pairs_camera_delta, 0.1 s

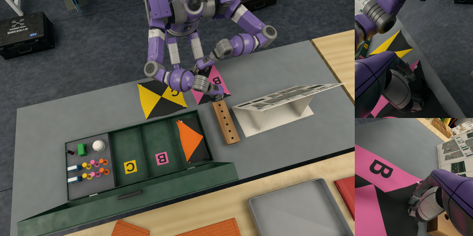R 215 -129 1136, 3 38 93, 98 -19 5, 0, tips 16 42 122, 21 56 124, 4 58 124, -13 54 122. L 145 -290 1202, -1 38 92, 97 -21 10, 35, tips 15 -20 124, 21 -68 125, 4 -71 124, -12 -69 122. Base. Camera 1022, -2 -38 -93

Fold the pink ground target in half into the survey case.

R: position x=+0 y=+0 z=+0 grip=-1 thumb thumb_x=+0 thumb_y=+1 thumb_z=+0 index index_x=+0 index_y=-2 index_z=-1 middle middle_x=+0 middle_y=+0 middle_z=+0 ring ring_x=+0 ring_y=+0 ring_z=+0 | L: position x=-1 y=+0 z=+1 rotation rx=+0.0 ry=-0.3 rz=+0.2 grip=-13 thumb thumb_x=+0 thumb_y=-9 thumb_z=-2 index index_x=+0 index_y=+5 index_z=-1 middle middle_x=+0 middle_y=+5 middle_z=+0 ring ring_x=+0 ring_y=+5 ring_z=+0 | base forward=+0 left=+0 turn_left=+0.0
